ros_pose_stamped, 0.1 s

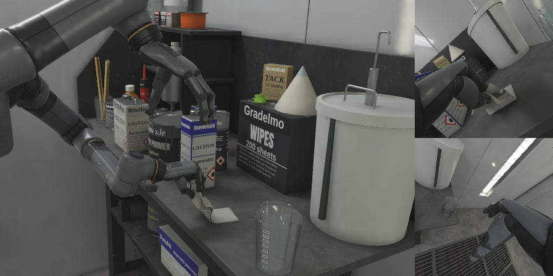R 594 37 402, 0 0 -100, 100 0 0, 96, tips 17 -13 122, 29 106 123, 6 107 125, -18 107 121. L 549 367 83, 43 37 -82, -63 -52 -57, 0, tips 15 -28 124, 23 -41 121, 6 -42 122, -14 -43 56. Camera 857 -715 598, -25 92 -30, 96 27 3
right_pose: {position: {x: 0.5939, y: 0.0369, z: 0.4015}, orientation: {x: -0.707, y: -0.707, z: 0.000, w: 0.000}}
right_gripper: {position: 0.0960}
right_thumb: {thumb_x: 0.0168, thumb_y: -0.0127, thumb_z: 0.1219}
right_index: {index_x: 0.0291, index_y: 0.1060, index_z: 0.1235}
right_middle: {middle_x: 0.0056, middle_y: 0.1070, middle_z: 0.1246}
right_ring: {ring_x: -0.0180, ring_y: 0.1068, ring_z: 0.1211}
left_pose: {position: {x: 0.5493, y: 0.3665, z: 0.0832}, orientation: {x: -0.864, y: 0.406, z: -0.125, w: 0.270}}
left_gripper: {position: 0.0000}
left_thumb: {thumb_x: 0.0154, thumb_y: -0.0279, thumb_z: 0.1241}
left_index: {index_x: 0.0230, index_y: -0.0412, index_z: 0.1213}
left_middle: {middle_x: 0.0056, middle_y: -0.0422, middle_z: 0.1215}
left_ring: {ring_x: -0.0135, ring_y: -0.0425, ring_z: 0.0561}

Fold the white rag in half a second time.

right_pose: {position: {x: 0.5949, y: 0.0376, z: 0.4012}, orientation: {x: -0.707, y: -0.707, z: 0.000, w: 0.000}}
left_pose: {position: {x: 0.5646, y: 0.3786, z: 0.0878}, orientation: {x: -0.883, y: 0.414, z: -0.095, w: 0.201}}
left_thumb: {thumb_x: 0.0185, thumb_y: -0.0500, thumb_z: 0.1167}
left_index: {index_x: 0.0226, index_y: -0.0378, index_z: 0.1203}
left_middle: {middle_x: 0.0056, middle_y: -0.0382, middle_z: 0.1188}
left_ring: {ring_x: -0.0134, ring_y: -0.0422, ring_z: 0.0563}
